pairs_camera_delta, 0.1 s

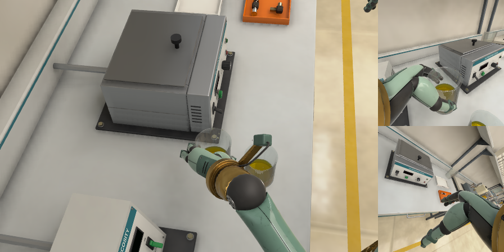R 357 -187 757, 7 60 80, -56 -64 53, 81, tips 13 -10 103, 18 89 104, 3 90 105. L 47 55 816, 29 -4 96, 93 24 -27, 57, tips 13 -5 105, 18 -75 105, 4 -75 106. Camera 819, -7 -60 -80

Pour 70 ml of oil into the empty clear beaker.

R: position x=+0 y=+0 z=+0 rotation rx=+0.0 ry=-0.1 rz=+0.1 | L: position x=-24 y=-6 z=+13 rotation rx=+2.5 ry=-5.5 rz=-7.4 grip=-15 thumb thumb_x=+2 thumb_y=-33 thumb_z=-6 index index_x=-1 index_y=+22 index_z=-2 middle middle_x=+1 middle_y=+13 middle_z=-2
